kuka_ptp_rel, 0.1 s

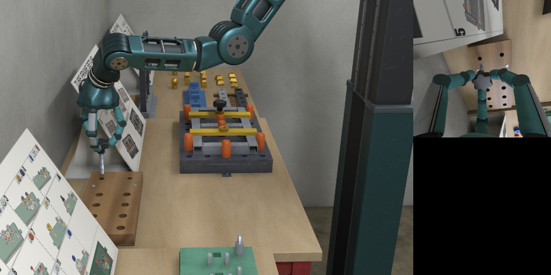R joints -16 29 67 -34 -74 -121, 579 85 96, 1 0 -100, -77 64 0, 33, tips 0 -24 152, 21 12 152, -22 13 152. Torso joints 837. Base. Camera 377 1305 599, -4 -93 -37, -100 4 1

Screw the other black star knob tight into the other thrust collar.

PTP_REL {A1 -0.60, A2 0.17, A3 2.90, A4 0.44, A5 -2.67, A6 -2.29}
GRIP(17.9)
